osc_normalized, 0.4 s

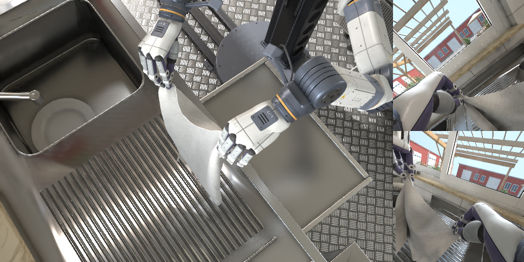R 657 199 1166, 27 49 -83, 89 20 41, 0, tips 14 46 124, 22 51 126, 5 50 127, -12 47 122, -28 49 109. L 667 417 1238, 44 -3 -90, -89 8 -44, 0, tips 15 -43 124, 22 -52 126, 5 -47 125, -12 -47 122, -28 -49 109. Camera 881 577 2056, -22 -26 -94, -80 60 2

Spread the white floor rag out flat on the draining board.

[0.095, -0.062, 0.163, -0.159, -0.098, 0.001, 1.00, 0.000, 0.000, 0.000, 0.000, 0.000, 0.000, 0.000, 0.000, 0.000, 0.000, 0.000, 0.000, 0.000, 0.000, 0.000, 0.064, 0.003, -0.041, -0.005, -0.030, 0.167, 1.00, 0.000, 0.000, 0.000, 0.000, 0.000, 0.000, 0.000, 0.000, 0.000, 0.000, 0.000, 0.000, 0.000, 0.000, 0.000]
